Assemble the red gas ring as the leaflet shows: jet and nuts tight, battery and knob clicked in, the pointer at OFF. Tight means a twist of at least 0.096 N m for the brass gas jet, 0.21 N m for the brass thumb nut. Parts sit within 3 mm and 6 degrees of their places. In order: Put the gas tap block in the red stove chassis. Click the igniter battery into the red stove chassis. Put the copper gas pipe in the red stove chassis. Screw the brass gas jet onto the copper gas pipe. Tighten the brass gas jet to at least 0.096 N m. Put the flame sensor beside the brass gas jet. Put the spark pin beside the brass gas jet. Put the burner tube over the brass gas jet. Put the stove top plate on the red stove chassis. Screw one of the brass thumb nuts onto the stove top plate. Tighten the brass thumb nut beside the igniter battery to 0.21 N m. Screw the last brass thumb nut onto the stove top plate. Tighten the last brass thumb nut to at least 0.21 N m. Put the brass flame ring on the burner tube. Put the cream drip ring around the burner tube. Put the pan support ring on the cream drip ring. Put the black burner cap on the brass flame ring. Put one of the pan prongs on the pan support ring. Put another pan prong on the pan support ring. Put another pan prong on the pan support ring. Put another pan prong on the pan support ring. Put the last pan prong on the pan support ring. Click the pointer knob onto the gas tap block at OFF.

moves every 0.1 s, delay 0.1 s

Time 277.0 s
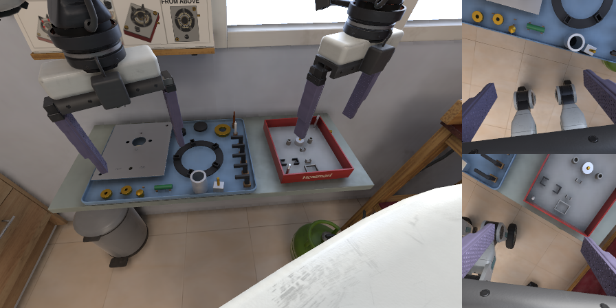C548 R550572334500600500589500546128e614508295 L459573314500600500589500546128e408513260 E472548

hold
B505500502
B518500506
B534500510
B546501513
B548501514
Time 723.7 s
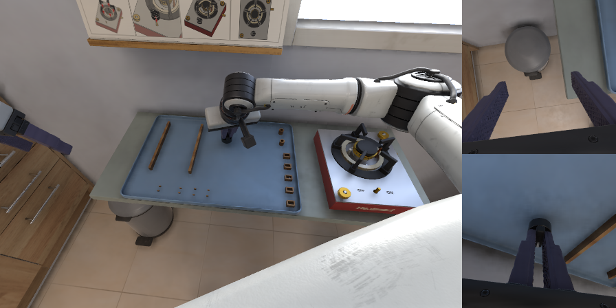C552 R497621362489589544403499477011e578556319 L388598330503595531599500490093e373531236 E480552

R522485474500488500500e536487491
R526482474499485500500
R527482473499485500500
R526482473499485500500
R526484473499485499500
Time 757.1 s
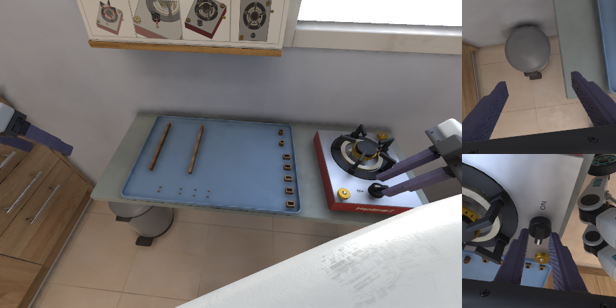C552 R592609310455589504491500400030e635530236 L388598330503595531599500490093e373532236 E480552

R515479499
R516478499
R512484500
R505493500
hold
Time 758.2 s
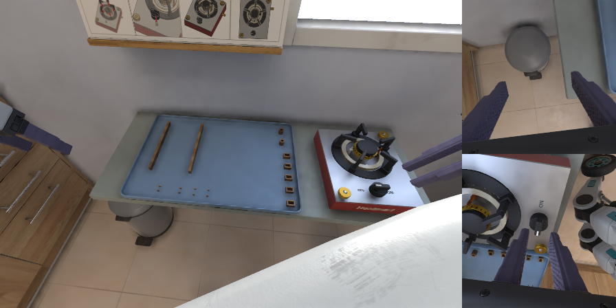C552 R599597309455589503491499400030e634528233 L388598330503595531599500490093e373531236 E480552

R499483491500500497540
R499477484499500492531e496495486
R498473479499500488500
R498471478499499486500
R500478483499499489500
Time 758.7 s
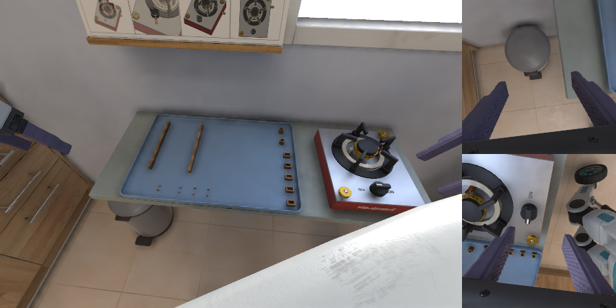C552 R598583301468595503491500400080e632524225 L388597330503595531599500490093e373531236 E480552

R500490492
R500498499499500500500
hold
hold
hold
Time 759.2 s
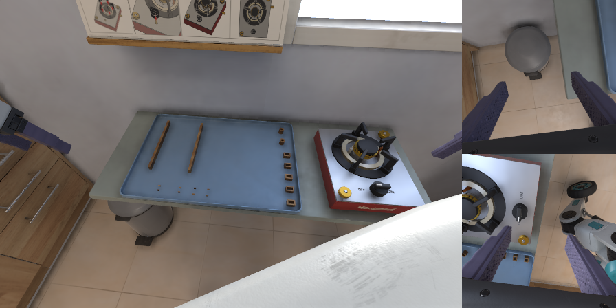C552 R598579298475597502491499400079e631522224 L388597330503595531599500490093e373531236 E480552

hold
hold
hold
hold
hold
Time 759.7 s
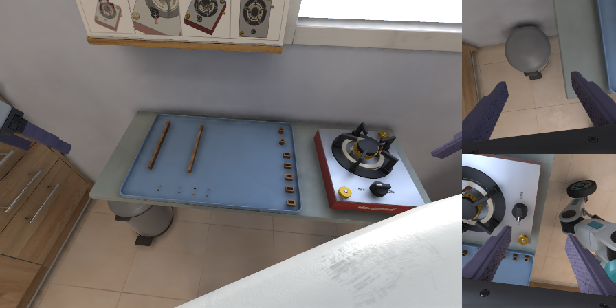C552 R598579298475597502491499400079e631522224 L388597330503595531599500490093e373531236 E480552

hold
hold
hold
hold
hold
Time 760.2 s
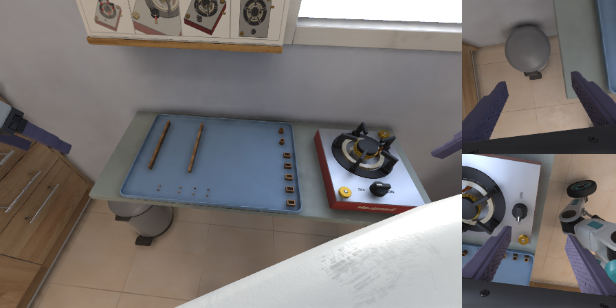C552 R598579298474597502491499400079e631522224 L388597330503595531599500490093e373531236 E480552

done
